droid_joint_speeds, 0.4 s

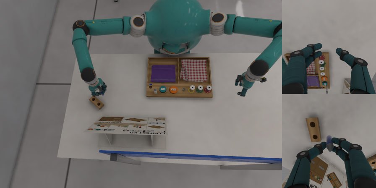R joints 108 107 -77 103 -75 88 62, 455 -457 115, 0 -1 -100, -77 64 -1, 7, tips 0 -14 145, 12 14 146, -12 7 147. L joints 118 98 -72 111 -71 97 38, 451 341 174, 0 0 -100, 100 -8 0, 36, tips 0 27 146, 12 -26 147, -12 -27 146. Torso joints 369. Base. Camera 884 -85 1216, -35 -10 -93, -5 99 -9

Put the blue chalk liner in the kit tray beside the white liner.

[0.03, -0.10, 0.16, 0.54, 0.03, 0.02, 0.66, 1.00, 0.000, 0.000, 0.000, 0.000, -0.003, 0.000, 0.000, 0.000, 0.000, 0.00, 0.00, 0.00, 0.00, 0.00, 0.00, 0.00, 0.71, 0.000, 0.000, 0.000, 0.000, 0.000, 0.000, 0.000, 0.000, 0.000, 0.000, 0.000, 0.000, 0.000]
